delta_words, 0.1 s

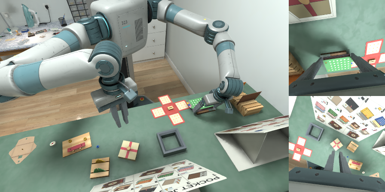R -102 448 306, -1 100 -2, -85 -2 -53, 18. L 320 667 535, -8 94 33, -97 0 -25, 119. Base. Camera 707, -3 72 70, 100 4 0

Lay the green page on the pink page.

R right 0 L down 5 tipnear 2 close 4 B500500500
